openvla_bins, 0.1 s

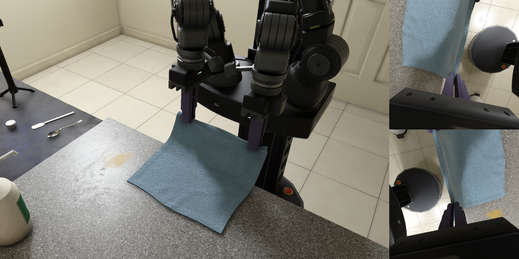R -16 -34 838, -5 82 57, -55 45 -70, 6. L 140 32 759, -5 82 58, 56 -46 69, 7. Camera 1496, 1 -78 -62

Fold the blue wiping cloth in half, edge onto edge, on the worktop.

119 133 114 130 128 127 18 118 133 114 129 127 127 16
